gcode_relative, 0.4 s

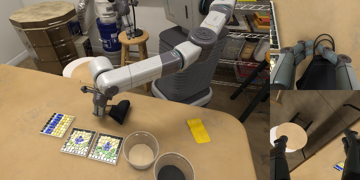R 562 57 963, 0 0 -100, 0 100 0, 126, tips 0 -75 146, 12 74 147, -12 74 147. L 823 325 763, 15 -13 -98, -68 -73 0, 9, tips 0 14 146, 12 -12 147, -12 -11 147. Camera 883 789 1310, -32 -64 -70, -88 48 -5

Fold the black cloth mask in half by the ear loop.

T2 G91 G1 X-1.3 Y-1.9 Z-0.7 A0.0 B0.0 C0.0 S31.7
T2 M100 (thumb) 0.0 1.3 -0.6
T2 M100 (middle) 0.0 -1.3 -0.1
